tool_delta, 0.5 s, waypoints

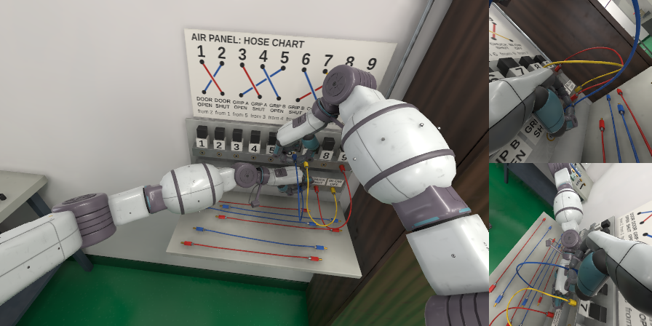R 168 406 520, 23 96 17, -96 19 22, 0, tips 24 45 133, 27 72 136, 8 56 78. L 242 599 599, 59 76 27, -78 62 -3, 0, tips 26 -44 134, 27 -71 136, 8 -56 79. Base. Camera 708, 3 63 78, 100 -4 0

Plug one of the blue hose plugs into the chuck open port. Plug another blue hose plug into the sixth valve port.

R500501500499501500500t500504499i500495497m500500500 L499502499500499500500t500501500i500499500m500500500 B500500500
